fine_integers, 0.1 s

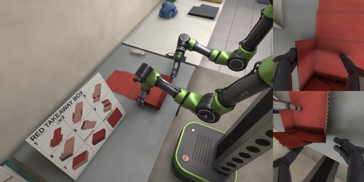R 424 -95 79, -5 58 -81, 8 -81 -59, 80, tips 0 -49 146, 12 48 147, -12 48 147. L 536 124 33, 2 22 -98, -2 -98 -22, 97, tips 0 68 146, 12 -46 149, -12 -46 149. Base. Camera 305 713 847, 28 -58 -76, -90 -43 0
42400,-9523,7909,-25125,-1223,274,8032,0,-4927,14562,1151,4812,14681,-1151,4819,14675,53568,12358,3275,-29208,328,-226,9687,0,6756,14567,1151,-4645,14942,-1152,-4637,14950,0,0,0

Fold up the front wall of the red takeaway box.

42564,-9551,7774,-25142,-1183,307,7873,0,-4816,14538,1152,4750,14642,-1152,4757,14659,53236,12494,1649,-28461,205,-59,8070,0,7303,14411,1152,-2261,14723,-1152,-2255,14730,1,13,1
